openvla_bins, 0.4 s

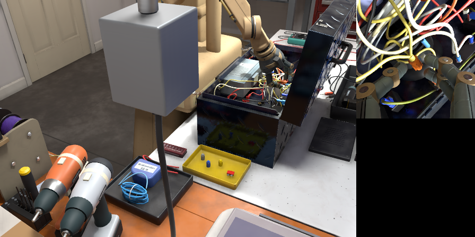R 325 -115 1066, 57 57 59, 69 -72 5, 19, tips 0 -17 122, 10 17 123, -10 16 123. Camera 647, -5 -84 -54

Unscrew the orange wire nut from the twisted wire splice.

128 126 128 64 107 167 46 128 128 128 128 128 128 128 128 128
